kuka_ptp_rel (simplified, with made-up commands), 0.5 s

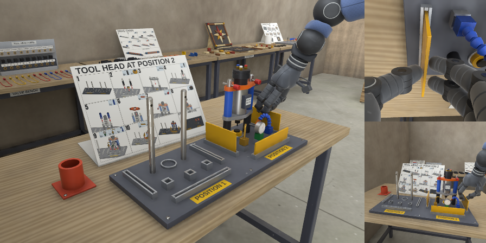R joints 99 64 -114 102 -49 -7 26, 836 -447 894, 40 15 -90, -20 98 7, 7, tips 0 -15 176, 15 14 178, -15 15 178. Torso joints 709. Base. Camera 180 291 1213, 80 -48 -36, -51 -86 0

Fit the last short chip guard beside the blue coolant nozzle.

PTP_REL {A1 5.05, A2 4.55, A3 -0.15, A4 5.29, A5 -4.39, A6 0.72, A7 0.96}
GRIP(29.4)
SET_thumb({thumb_x 0.0, thumb_y -11.1, thumb_z 0.1})
SET_index({index_x 0.0, index_y 8.7, index_z -0.1})
SET_middle({middle_x 0.0, middle_y 8.7, middle_z -0.1})
SET_torso({t1 1.4})
